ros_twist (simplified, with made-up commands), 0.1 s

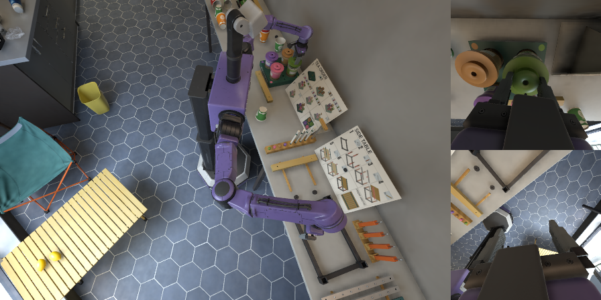R 412 -572 432, 0 0 -100, 0 -100 0, 94. L 428 575 174, 0 0 -100, 24 -97 0, 53. Base. Camera 131 -691 1264, -7 40 -91, 99 17 0

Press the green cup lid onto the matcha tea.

right_twist: {linear: {x: 0.000, y: 0.000, z: 0.000}, angular: {x: 0.00, y: 0.00, z: 0.00}}
right_gripper: {position: 0.094}
left_twist: {linear: {x: 0.000, y: 0.000, z: 0.000}, angular: {x: 0.00, y: 0.00, z: 0.00}}
left_gripper: {position: 0.044}
cmd_vel: {linear: {x: 0.000, y: 0.000}, angular: {z: 0.00}}
